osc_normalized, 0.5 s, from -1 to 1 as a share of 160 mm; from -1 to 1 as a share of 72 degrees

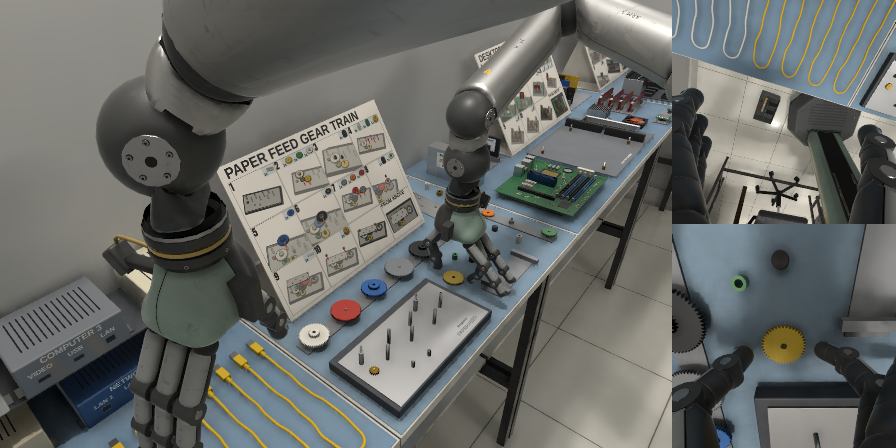R 425 -208 825, 0 0 -100, -99 16 0, 52, tips 0 -36 145, 23 101 131, 0 34 146, -23 103 129. L 474 340 1076, 0 0 -100, 0 -100 0, 126, tips 0 76 145, 23 -74 147, 0 -74 147, -23 -74 147. Base. Camera 233 533 1426, 44 -71 -55, -87 -49 -5

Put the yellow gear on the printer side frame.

[0.005, -0.004, -0.041, 0.000, 0.000, 0.000, 0.17, 0.000, 0.000, 0.000, 0.000, 0.000, 0.000, 0.000, 0.000, 0.000, 0.000, 0.000, 0.000, 0.000, 0.000, 0.000, 0.000, 0.000, 0.000, -1.00, 0.000, 0.000, 0.000, 0.000, 0.000, 0.000, 0.000, 0.000, 0.000, 0.000, 0.000, 0.000, 0.000, 0.000, 0.000]
